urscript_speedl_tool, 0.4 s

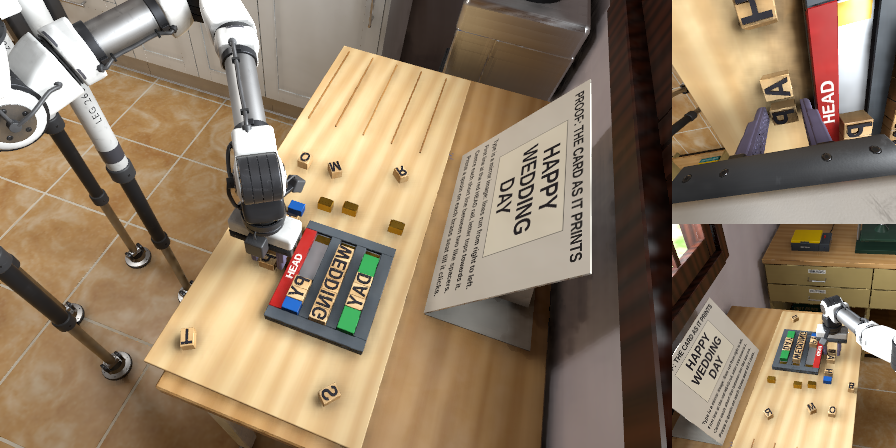R -78 679 385, -1 100 1, 94 1 -34, 40. Base. Camera 710, 6 82 56, 100 -7 0

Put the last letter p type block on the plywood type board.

speedl(in_tool([-0.019, 0.053, -0.080, 0.00, 0.00, 0.00]), a=5)
rq_move(163)
set_base([0.000, 0.000, 0.000])
